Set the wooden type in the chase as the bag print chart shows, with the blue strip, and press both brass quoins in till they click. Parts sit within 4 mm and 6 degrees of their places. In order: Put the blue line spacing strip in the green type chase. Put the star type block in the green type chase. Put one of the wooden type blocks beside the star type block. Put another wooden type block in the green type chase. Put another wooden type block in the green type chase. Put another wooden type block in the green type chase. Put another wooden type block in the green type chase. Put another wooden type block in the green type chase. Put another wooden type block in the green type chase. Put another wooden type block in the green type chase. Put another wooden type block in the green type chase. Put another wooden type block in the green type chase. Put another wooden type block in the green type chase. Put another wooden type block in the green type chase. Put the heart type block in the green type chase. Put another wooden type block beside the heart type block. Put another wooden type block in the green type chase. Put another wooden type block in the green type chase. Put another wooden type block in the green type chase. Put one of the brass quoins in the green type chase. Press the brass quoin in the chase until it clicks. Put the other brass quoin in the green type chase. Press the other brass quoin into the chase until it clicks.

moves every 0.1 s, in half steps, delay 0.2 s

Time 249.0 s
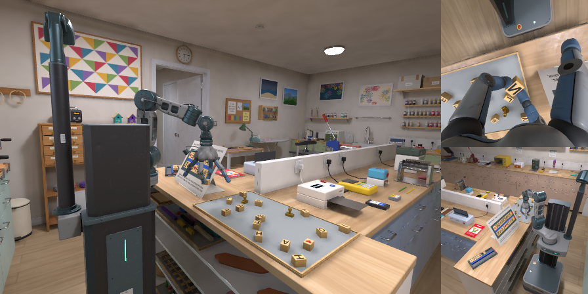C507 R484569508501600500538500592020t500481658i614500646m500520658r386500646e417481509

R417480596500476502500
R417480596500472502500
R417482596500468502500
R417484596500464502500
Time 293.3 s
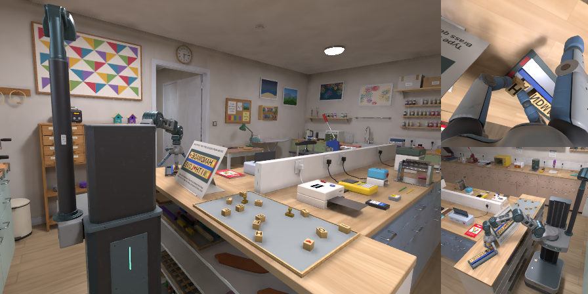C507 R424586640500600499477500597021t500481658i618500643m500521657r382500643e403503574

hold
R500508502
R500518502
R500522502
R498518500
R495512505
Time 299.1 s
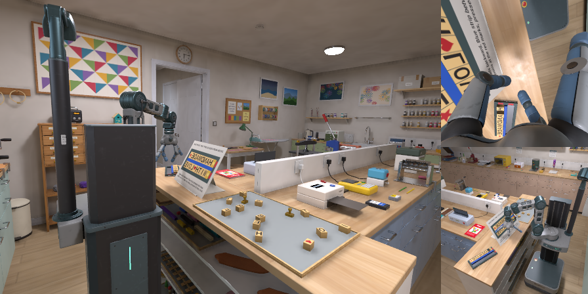C507 R424563587501600501412500547027t500477658i624500638m500523658r376500638e394480525

R556494401498568502500
R559496405498570500500
R563500408496570501500
R566502409498570500500
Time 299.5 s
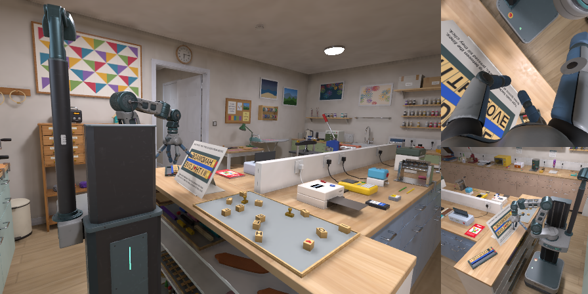C507 R435561565500600502440499580027t500477658i624500638m500523658r376500638e388482511

R571506408498570500500
R577508405498568500500
R581512404498566500500
R581514406498564500500
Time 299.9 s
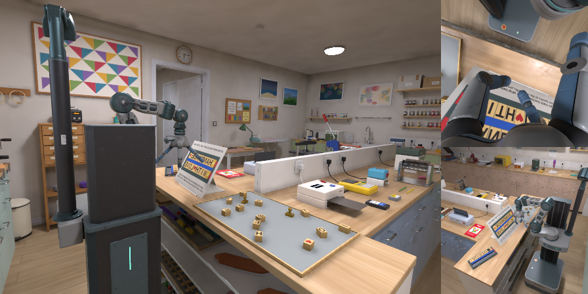C507 R449562546500600501486499599027t500477658i624500638m500523658r376500638e386484510

R581514406498562498500
R584514408498560498500
R584514408500558498500
R584516410500556498500
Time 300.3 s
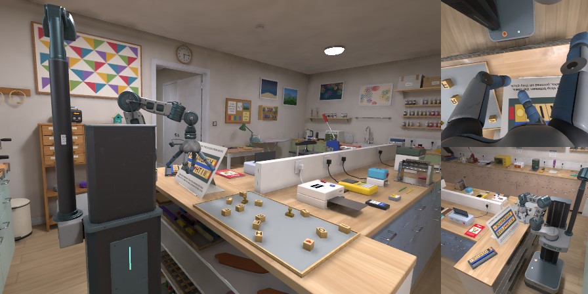C507 R466565526500600500532500595027t500477658i624500638m500523658r376500638e395482513

R584516410500556498500
R584516410498556498500
R586516409498556498500
R584518410500554498500
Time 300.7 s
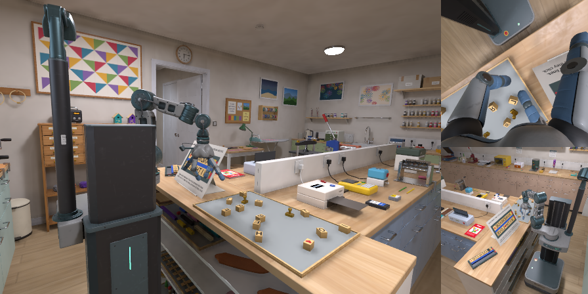C507 R483568506500600501568500574027t500477658i624500638m500523658r376500638e413480511

R584518410500554498500
R586516409500554498500
R586516411500554498500
R584518412500554498500
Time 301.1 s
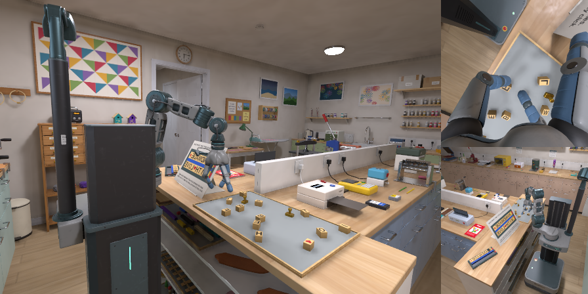C507 R501572487499600500591501541027t500477658i624500638m500523658r376500638e433482504

R584518410500554498500
R586518411500552498500
R583516416500550498500
R578516421500548498500
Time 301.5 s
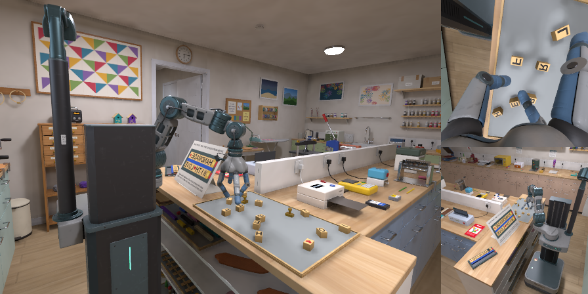C507 R519575468499600501600501502027t500477658i624500638m500523658r376500638e451489492

R566514434497542496500
R553512447497532496500
R536506466500520498500
R523502481500512498500
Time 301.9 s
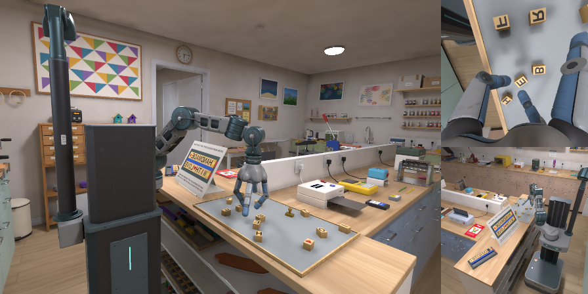C507 R534579452499600500595501470027t500477658i624500638m500523658r376500638e467500479

R511500492500506498500
hold
hold
hold
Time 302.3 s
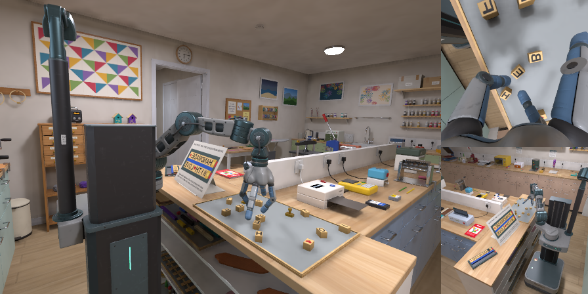C507 R538579448500600500592500462027t500477658i624500638m500523658r376500638e471504474

hold
R503512505
R504528511
R505542515
R505546513500502500500
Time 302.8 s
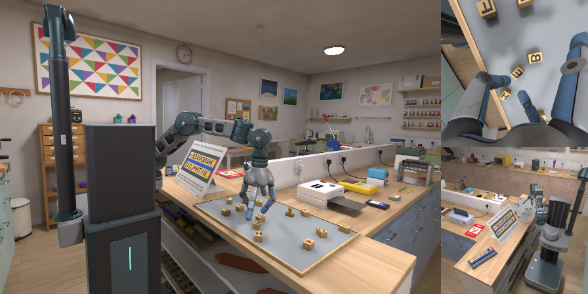C507 R538581449500600500593500462027t500477658i624500638m500523658r376500638e471505474

R504546509
R503540505
R501530504
R500520500
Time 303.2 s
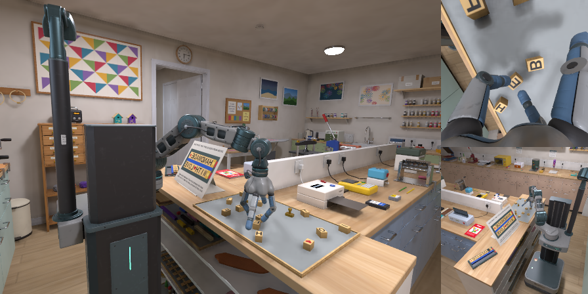C507 R539590451500600500592500461027t500477658i624500638m500523658r376500638e473507476

R500512498
hold
hold
R498500500t500505500m500494500
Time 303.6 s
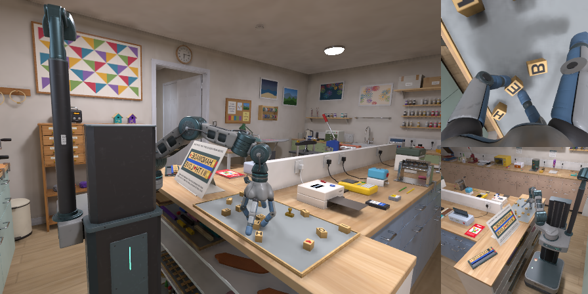C507 R539594451500600500592500461027t500477658i624500638m500523658r376500638e474509476

hold
Rt500505500m500494500
Rt500502499m500497498
Rt500503498i496500504m500495497r504500504
Ri494500505r505500505
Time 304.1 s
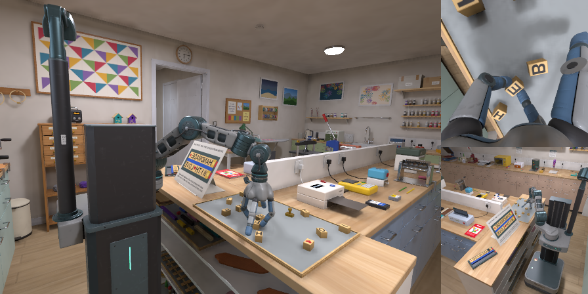C507 R539594451500600500592500461021t500480658i624500638m500520659r376500638e474509476

Ri494500505r505500505
Rm500496498
Ri495500504
hold
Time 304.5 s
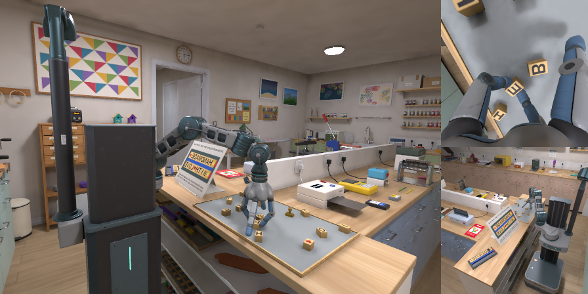C507 R539594451500600500592500461020t500480658i618500643m500520658r381500643e474509476

R500492500
R500476500
R500456502
R496436503500498498500
R486436513500492500500
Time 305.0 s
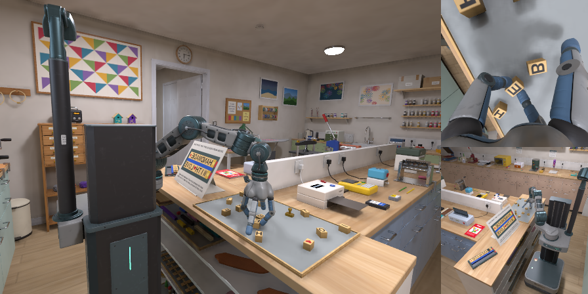C507 R539592451500600500592500461021t500480657i614500646m500520658r381500643e474508476

R471450528500484500500e469458518
R453466550500474500500
R432472571500464500500
R419474587500456502500
